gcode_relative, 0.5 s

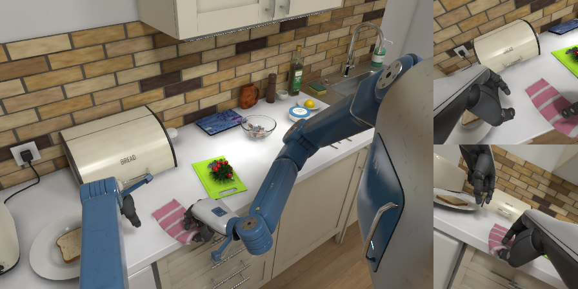R 595 -220 932, 49 -16 -86, 63 -61 47, 4, tips 22 48 176, 23 84 178, 9 63 95, -14 59 86, -31 56 79. L 768 -180 1014, -20 -19 -96, -72 69 1, 22, tips 21 -36 177, 31 -97 178, 1 -62 105, -15 -57 94, -31 -56 85. Camera 370 439 1765, 16 -80 -58, -98 -19 -2

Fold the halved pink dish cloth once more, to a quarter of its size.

T1 G91 G1 X-8.1 Y7.7 Z-2.9 A-1.0 B-1.1 C0.0 S23.3
T1 M100 (thumb) 0.2 -3.4 0.1
T1 M100 (index) 0.1 3.5 0.0
T1 M100 (middle) -0.4 -0.1 3.8
T1 M100 (ring) 0.1 -0.8 4.0
T1 M100 (little) -0.4 -0.2 2.3
T2 G91 G1 X-13.2 Y-56.2 Z-26.4 A-3.6 B3.7 C0.0 S21.7
